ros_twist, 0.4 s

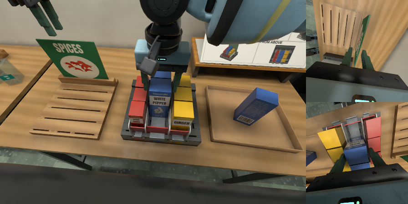R 442 6 1006, 0 0 -100, 1 100 0, 69. L 574 333 1087, 0 0 -100, 100 0 0, 28. Base. Camera 195 6 1276, 58 5 -81, 8 -100 0

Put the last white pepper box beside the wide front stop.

right_twist: {linear: {x: 0.000, y: 0.000, z: 0.028}, angular: {x: 0.00, y: 0.00, z: 0.00}}
right_gripper: {position: 0.069}
left_twist: {linear: {x: 0.000, y: 0.000, z: 0.000}, angular: {x: 0.00, y: 0.00, z: 0.00}}
left_gripper: {position: 0.028}
cmd_vel: {linear: {x: 0.000, y: 0.000}, angular: {z: 0.000}}
